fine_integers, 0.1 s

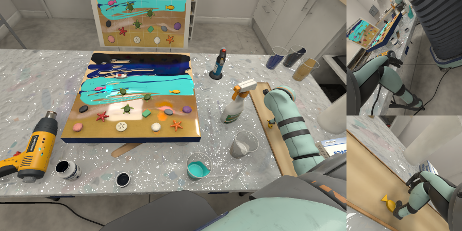R 250 -623 24, -2 -4 -100, -46 -89 4, 31, tips 12 10 91, 13 70 92, 5 36 62. L 270 518 101, -7 -3 -100, -41 91 0, 81, tips 13 16 100, 18 -95 101, 3 -95 102. Base. Head -25 50. Camera 116 -32 612, 49 -27 -83, -42 -91 5
24976,-62275,2426,30099,-7337,-155,3083,1230,954,9105,1264,6961,9183,529,3632,6193,27033,51758,10090,6433,-30000,233,8060,1312,1624,10007,1773,-9511,10101,341,-9512,10248,0,0,0,-4350,8739

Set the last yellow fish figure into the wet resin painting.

25337,-61614,2307,30051,-7469,-165,3063,1225,950,9101,1260,6975,9186,530,3634,6134,27037,51751,10094,6433,-29992,253,8060,1284,1672,9985,1805,-9500,10136,341,-9515,10243,-1,-2,-1,-4325,8729
